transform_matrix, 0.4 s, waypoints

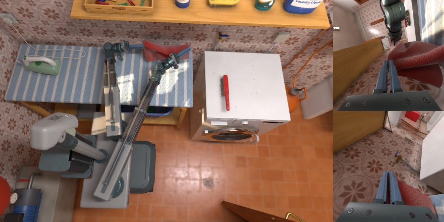R 501 724 199, 79 58 18, 36 -21 -91, 6. L 186 730 199, 98 0 18, 18 18 -97, 5. Camera 348 -144 1400, 1 33 -95, 100 3 2
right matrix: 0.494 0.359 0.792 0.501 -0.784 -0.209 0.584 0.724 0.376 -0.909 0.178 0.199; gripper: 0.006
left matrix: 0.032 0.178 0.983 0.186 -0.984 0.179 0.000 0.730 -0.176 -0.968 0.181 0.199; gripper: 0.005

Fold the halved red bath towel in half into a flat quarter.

right matrix: 0.493 0.353 0.795 0.502 -0.785 -0.214 0.581 0.721 0.376 -0.911 0.171 0.197; gripper: 0.005
left matrix: 0.031 0.169 0.985 0.186 -0.984 0.177 0.000 0.727 -0.174 -0.970 0.171 0.198; gripper: 0.000
